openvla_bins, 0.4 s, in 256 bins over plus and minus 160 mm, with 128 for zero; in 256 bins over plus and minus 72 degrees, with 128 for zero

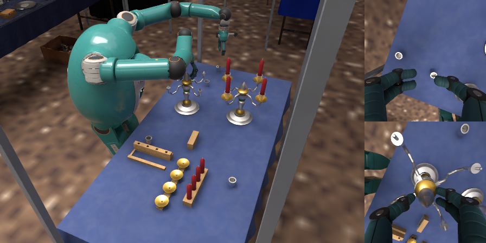R 22 -240 1650, 4 74 67, 98 -16 12, 40, tips 0 -29 145, 12 28 146, -12 29 146. L 240 -414 1857, 2 76 66, 1 66 -76, 30, tips 0 24 129, 12 -23 130, -12 -23 130. Base. Camera 1883, -2 -75 -66

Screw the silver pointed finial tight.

129 129 127 126 75 81 67 128 131 128 128 124 128 128 124 128 128 128 128 128 128 128 61 128 128 128 128 128 128 128 128 128 128 128 128
